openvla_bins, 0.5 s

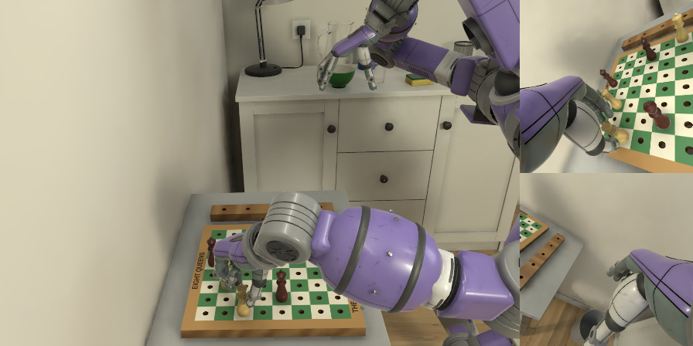R 208 -209 1084, 4 88 47, -99 -2 13, 96, tips 15 -12 123, 21 106 124, 4 106 125, -13 107 122. L -29 189 735, -8 87 48, 61 42 -67, 31, tips 14 -24 125, 24 -70 126, 7 -70 125, -10 -40 66. Base. Camera 581, -4 -88 -47

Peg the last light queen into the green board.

128 128 128 128 128 128 255 128 128 128 128 128 128 128 128 128 128 128 128 129 91 109 128 128 128 82 128 128 128 128 128 128 128 128 128 128 128 128 128 128 128
